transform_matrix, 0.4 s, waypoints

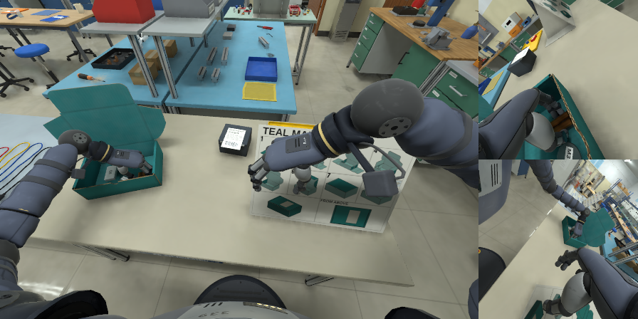R 331 -69 253, 0 0 -100, 14 99 -1, 66, tips 15 6 125, 23 87 125, 7 87 125, -10 40 66, -21 39 59. L 491 386 21, 0 0 -100, -28 96 0, 26, tips 15 -25 124, 23 -66 126, 6 -67 125, -10 -43 56, -22 -42 51. Base. Head 2 50. Camera 127 4 587, 64 3 -77, 4 -100 0
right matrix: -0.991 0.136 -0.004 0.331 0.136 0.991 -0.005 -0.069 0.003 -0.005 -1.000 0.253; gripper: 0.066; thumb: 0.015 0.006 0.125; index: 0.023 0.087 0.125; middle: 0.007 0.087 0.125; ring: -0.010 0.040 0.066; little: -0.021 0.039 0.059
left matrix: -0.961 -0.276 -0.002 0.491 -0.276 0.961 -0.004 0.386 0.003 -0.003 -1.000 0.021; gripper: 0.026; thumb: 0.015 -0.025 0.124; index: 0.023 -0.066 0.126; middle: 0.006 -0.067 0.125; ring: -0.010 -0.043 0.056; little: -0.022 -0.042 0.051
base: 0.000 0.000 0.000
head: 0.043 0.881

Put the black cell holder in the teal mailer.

right thumb: 0.015 0.006 0.124; index: 0.024 0.087 0.126; little: -0.022 0.039 0.060
left matrix: -0.961 -0.277 0.000 0.491 -0.277 0.961 -0.002 0.387 0.001 -0.002 -1.000 0.018; gripper: 0.012; thumb: 0.015 -0.030 0.123; index: 0.023 -0.063 0.124; middle: 0.006 -0.063 0.124; ring: -0.010 -0.043 0.055
